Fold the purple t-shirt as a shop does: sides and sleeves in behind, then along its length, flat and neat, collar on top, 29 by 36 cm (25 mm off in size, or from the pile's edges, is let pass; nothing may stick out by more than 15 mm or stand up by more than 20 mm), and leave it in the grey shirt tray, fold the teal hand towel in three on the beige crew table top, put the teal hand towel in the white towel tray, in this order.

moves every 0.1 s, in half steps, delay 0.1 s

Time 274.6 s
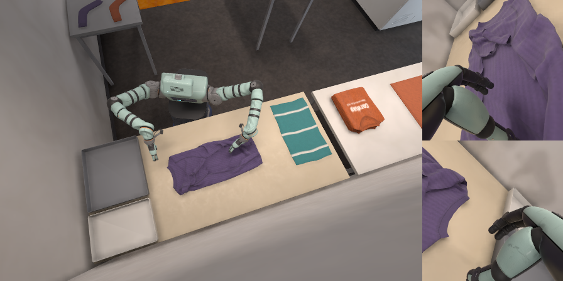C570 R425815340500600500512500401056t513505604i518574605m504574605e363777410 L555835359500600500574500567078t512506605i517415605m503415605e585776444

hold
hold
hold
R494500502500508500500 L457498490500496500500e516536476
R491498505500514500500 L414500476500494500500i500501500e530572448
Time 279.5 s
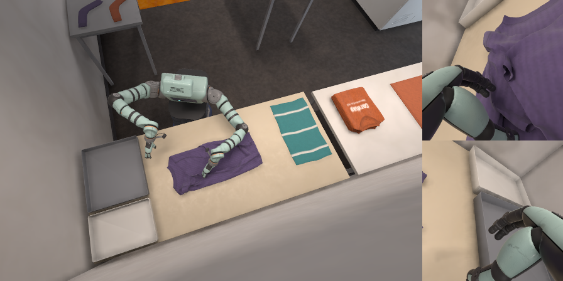C570 R418815343500600500461500408056t513505604i518574605m504574605e368770412 L506842318500600500558500581056t513493605i518426606m503423605e566820388

L482420494500516500500t500504500i500500499
L482420494498516501500t500503500
L487448498
L494480502i500499500
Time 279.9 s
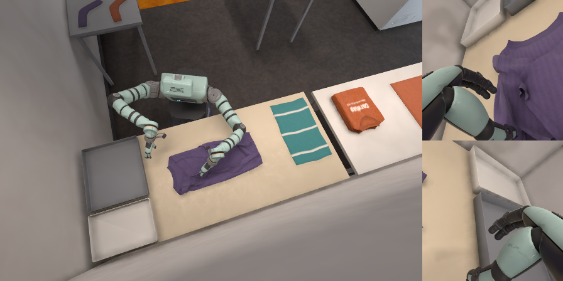C570 R418815343500600500461500408056t513505604i518574605m504574605e368770412 L502826316499600500568500573055t513494605i518426605m503426605e560813385

hold
hold
L501498502
R503496503 L505498503 B500500499
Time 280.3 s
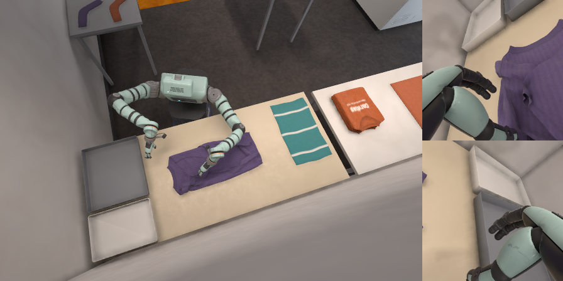C570 R418815343500600500461500408056t513505604i518574605m504574605e368770412 L502825316499600500568500574057t513495605i518426605m503426605e560813384

R507496502 L510496505 B501499497
R514498501500498500500 L515496508500498500500 B502499494
R518498500500496500500 L522498510502496499500 B502499492
R526498499500496500500 L529498512502496499500 B502499490
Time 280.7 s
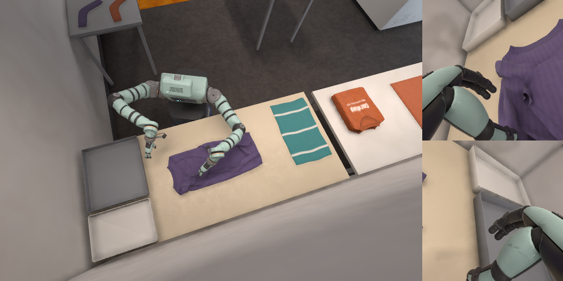C570 R418815342500600500461500408056t513505604i518574605m504574605e368769412 L502825316500600500568500574057t513495605i518426605m503426605e560813384

R530496501500496500500 L534496515500496500500 B503498488
R535496501500494500500 L538496517500494500500 B504498486
R537498500500494500500 L543496516500494500500 B504497484
R541498499500492500500 L548496519500494500500 B504497482
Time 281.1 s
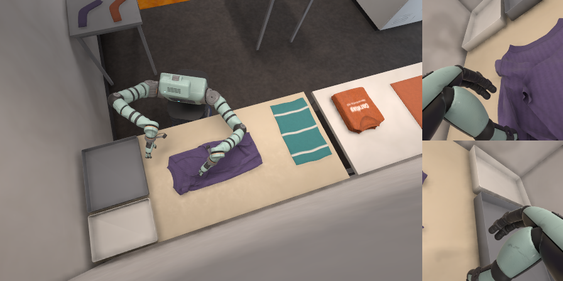C570 R418815343499600500461500408056t513505604i518574605m504574605e368769412 L503826316500600500568500573057t513495605i518426605m503426605e562813383

R544496499499492498500 L551496522500492500500 B505497481
R548496498499492498500 L556496523500492500500e535506528 B505497479
R551498498500492500500 L559498523502492499500e536502530 B505497478
R552498500500490500500 L561498525502490499500 B505497478
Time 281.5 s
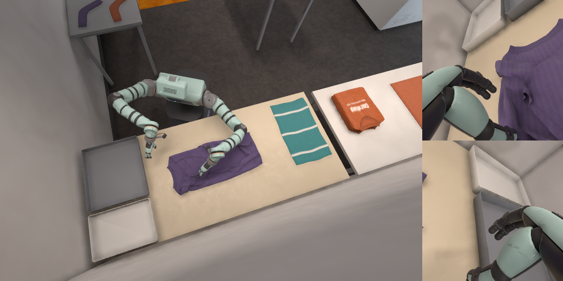C570 R418815343499600500461500408056t513505604i518574605m504574605e369768412 L502825317500600500568500573057t513495605i518426605m503426605e563812383

R554498499499490498500 L562496523500490500500 B506496478
R554496499499490498500 L562494526500492500500 B506496477
R551496498499492498500 L561496525502492499500 B506496477
R552498500500492500500 L562496526502490499500 B505496477
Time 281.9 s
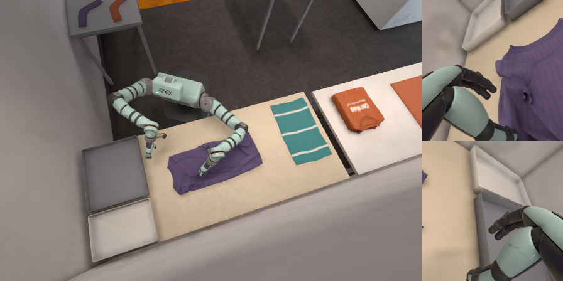C570 R418815343500600500461500408056t513505604i518574605m504574605e369768412 L502825316500600500568500573057t513495605i518426605m503426605e564808384

R554498499500490500500 L561496525500490500500 B505497478
R551496498499490498500 L558496524500492500500 B505497479
R548496498499492498500 L558498522502492499500 B505497480
R541498499499494498500 L552498521502492499500 B505497481
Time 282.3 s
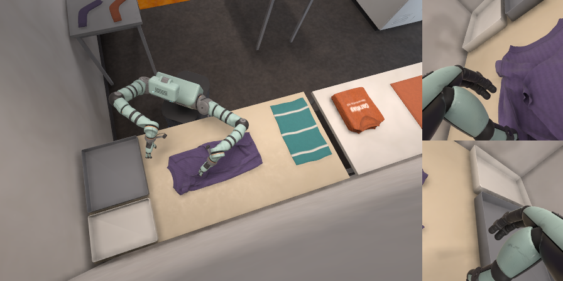C570 R418815343500600500461500408056t513505604i518574605m504574605e370768413 L502826316500600500568500574057t513495605i518426605m503426605e563799389

R540496500500492500500 L547496521500494500500 B505497482
R537496500500492500500 L544496520500494500500 B504497484
R533496501 L540496519500494500500 B503498486
R528496502497496500500 L533494517500496500500 B503499488
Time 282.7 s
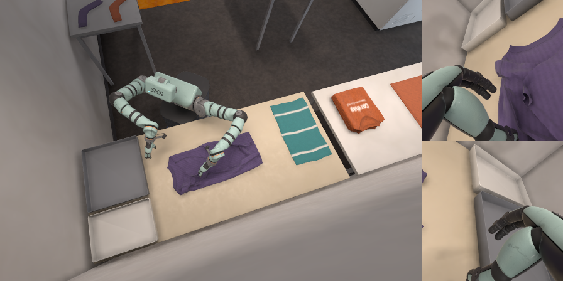C570 R418815343500600500461500408056t513505604i518574605m504574605e370768414 L502825316500600500568500574057t513495605i518426605m503426605e557784395

R525498502 L529496512 B503499490
R517498498500496500500 L523498509502498499500 B502499492
R510498499 L515496508500496500500 B501499495
R505496503 L507496508 B501499497
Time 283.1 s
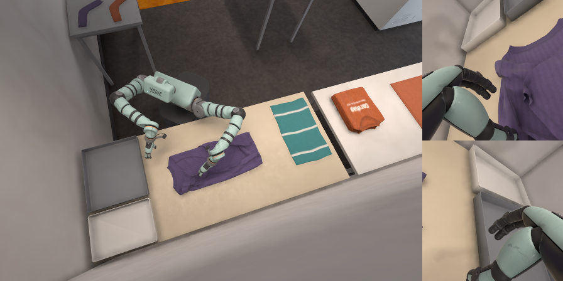C570 R418816342500600500461500408056t513505604i518574605m504574605e370769414 L502825316499600500568500573057t513495605i518426605m503426605e554780397

hold
hold
hold
hold
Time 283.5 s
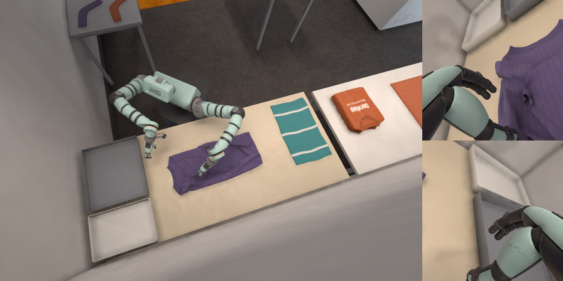C570 R418815342500600500461500408056t513505604i518574605m504574605e370769414 L502825316500600500568500573057t513495605i518426605m503426605e554780397

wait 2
R498500501 L500500503
R498502501e503498495 Le505502488
Re504488499 Le510494487
Re506484500 Le511492485
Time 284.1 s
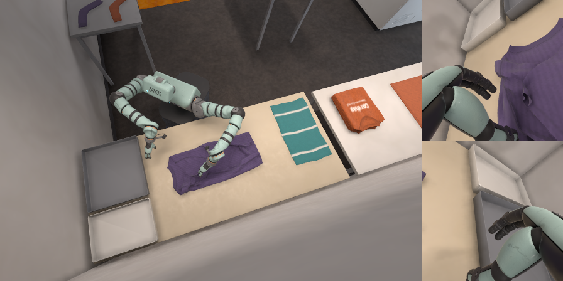C570 R418816342500600500461500408056t513505604i518574605m504574605e371767415 L502825316499600500568500573057t513495605i518426605m503426605e555778396

R500500506e506486498 Le511496482
Re507484499 Le511498482
R498498501e507484499 L498498501e511498485
Re506490498 L500498503e510500487
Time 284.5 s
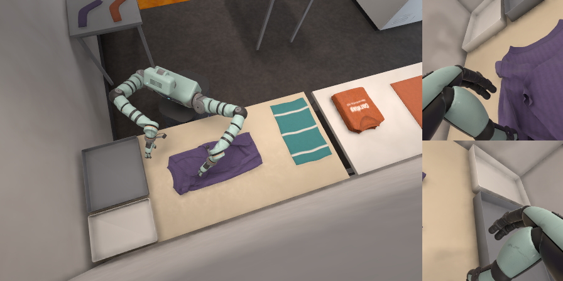C570 R418815342500600500461500408056t513505604i518574605m504574605e372762415 L502825316500600500568500573057t513495605i518426605m503426605e557776394

R498496504 L501494504
hold
hold
L498494501
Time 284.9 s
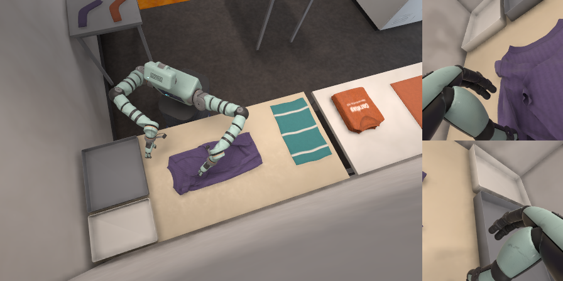C570 R418816343500600500461500408056t513505604i518574605m504574605e372761415 L502826316500600500568500573057t513495605i518426605m503426605e558775394

hold
R501494504
hold
R508502503500502500500 L489498493500504500500
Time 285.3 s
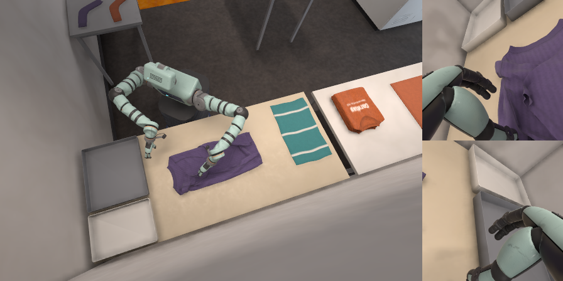C570 R418815342500600500461500408056t513505604i518574605m504574605e372761415 L502825316500600500568500573057t513495605i518426605m503426605e558775394

R522510505500504500500 L472502479500508500500t500501500
R531516502500506500500 L464506470500510500500
R534516503500506500500 L464504470500512500500i500499500m500499500
R531514505499504498500 L462502472498512501500
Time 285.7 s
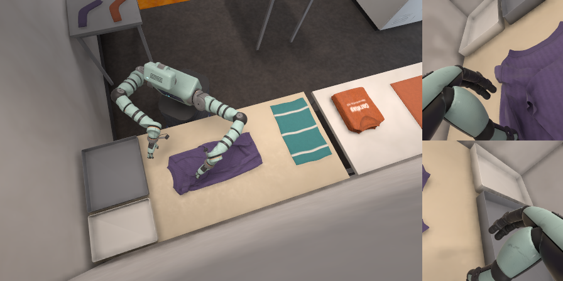C570 R424819343500600500457500410056t513505604i518574605m504574605e378762413 L495827310500600501573500568057t513496605i518426605m503426605e556788384

R529514507499504498500 L461502473497510500500t500501500
R529514507500506500500 L462502474499510498500
R531514505500506500500 L462504472499510498500
R532516504500504500500 L464504470498512501500
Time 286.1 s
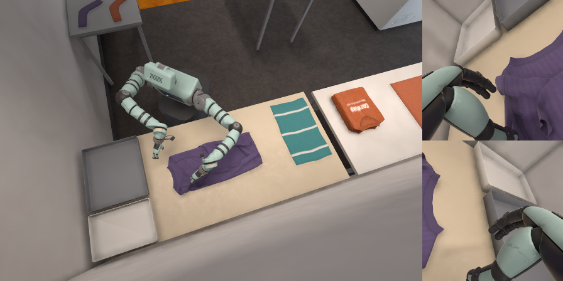C570 R430823343500600500454500411056t513505604i518574605m504574605e385764412 L488828304500600501578500562059t513496605i518425605m503425605e548798374

R532516504498504501500 L464504470498512501500
R522508505497504500500 L473502481497508500500
R508500503499502498500e501524489
Re488532486 L497494503i500499500m500499500
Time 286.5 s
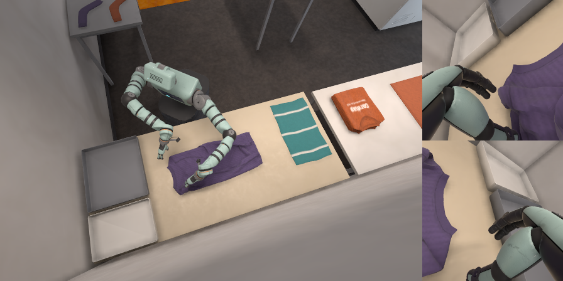C570 R436826343500600500451500413056t513505604i518574605m504574605e389766410 L482830298500600500582500557059t513496605i518425605m503425605e542801369

R510504505500502500500 L485498492500504500500
R522512505500504500500e524524488 L472502479500508500500
R517510501e512536487 L480502483e466508479
R507502502e491544487
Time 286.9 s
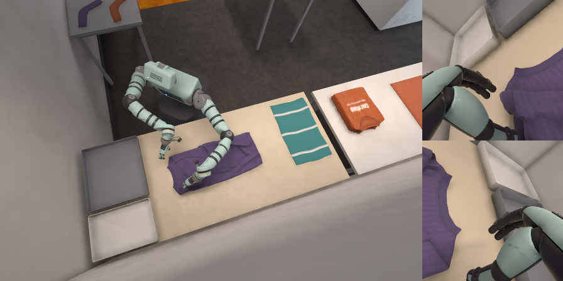C570 R439828344500600500450500413056t513505604i518574605m504574605e391772408 L478831295500600501585500553060t513497605i518424605m503424605e536803365

Re487552485 L498492504
R502500506500502500500e494552487 L493498501499502498500t500501500
R515508503500504500500e515534493 L479498484500508500500
R523512502500504500500e527522495 L473502478500508500500
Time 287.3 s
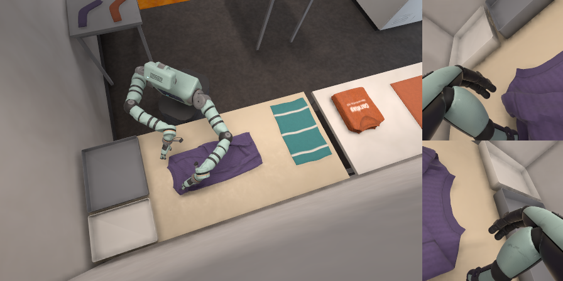C570 R441829344500600500448500414056t513505604i518574605m504574605e390780405 L475831292500600500586500551060t513497605i518424605m503424605e533803364

R514506504e512528495 L482502489
R504498505e500534494
R507500505e508532493 L490496498498504501500
R520508504497504500500 L477500483498508501500
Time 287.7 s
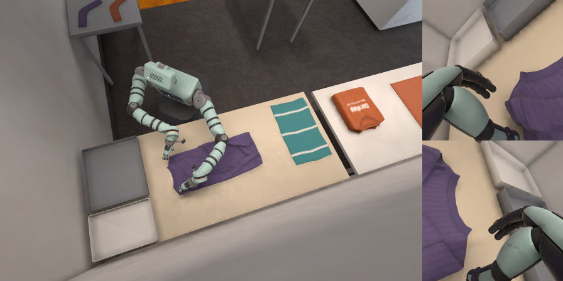C570 R443830344500600501448500415056t513505604i518574605m504574605e392786404 L473832290500600500587500549060t513497605i518424605m503424605e529804361

R521510503 L475502480500508500500
R510504502500502500500
hold
L500494506
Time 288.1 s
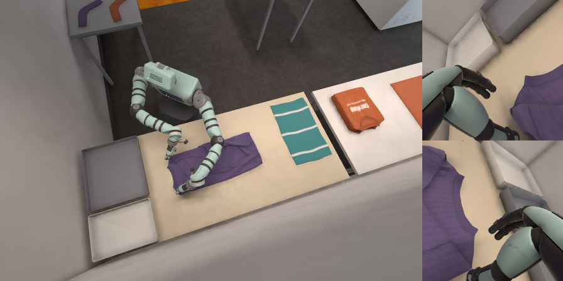C570 R447832344500600500446500416056t513505604i518574605m504574605e396787404 L470832287499600501589500545060t513497605i518424605m503424605e523805359

hold
R498496504
hold
L497496505
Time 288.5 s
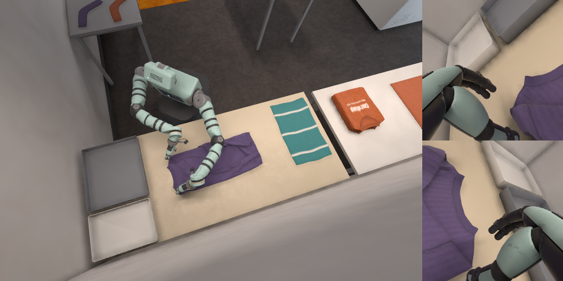C570 R447832344500600500446500416056t513505604i518574605m504574605e396787404 L469832287499600500589500545060t513497605i518424605m503424605e523805359

hold
L498496504
hold
hold
R486514499500508500500t500502500i500498500m500498500 L483512496t500499500i500502500m500502500
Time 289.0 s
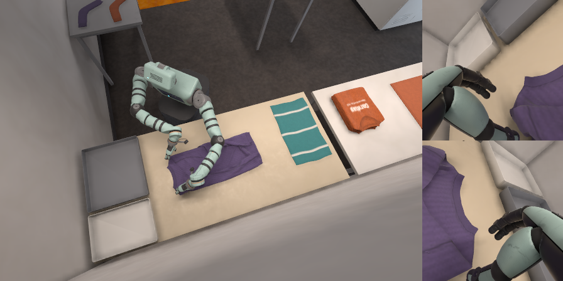C570 R447832344500600500446500416056t513505604i518574605m504574605e396787404 L469832287499600500589500545060t513497605i518424605m503424605e523805359

R473530497500516500500t500507500i500495500 L470530486t500497500i500504500
R471536496500520500500t500502500i500497500m500498500 L469534485t501485499i499511500m500505499
R475532498500518500500t500505500i500496500m500498500 L472530489t500497500i500503500m500503500
R487516503500510500500t501518498i499488499m500493499e500536497 L485516497t500494500i500505500m500504500
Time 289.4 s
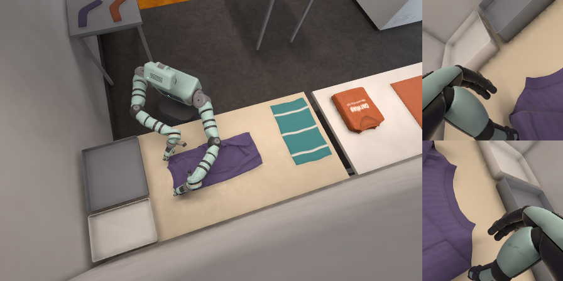C570 R441840342500600500435500424049t513509605i518570605m504572605e395790404 L463840283499600501589500545046t513489605i517432605m503428605e515808357

R497502505t500503500i500497500m500499500e500552497 Lt500504500i500497500m500501501
Rt500496500i500503500m500499500e502554499
R497504503497504500500t500494501i500504501m500499501e506548500 L497504503t500501500i500499500m500502500
R493520501497512500500t500498500e511534501 L492518499i500501500
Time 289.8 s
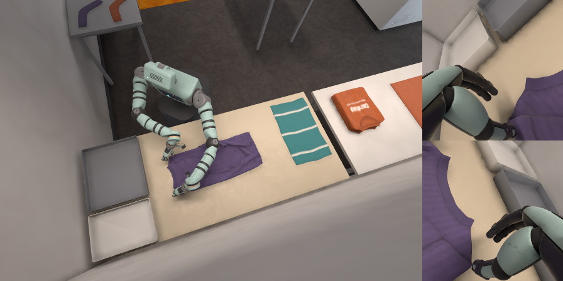C570 R441841342500600500433500426044t513512605i518568605m504569605e395801403 L462841283499600500589500545049t513492605i518430605m503430606e515808357

R491530502500516500500i500499500m500498500e513518502 L492528499i500502500
R495534504500514500500e517512501 L496532501
R498532504498512501500e517512501 L500532503
R498532504500510500500 L501534504
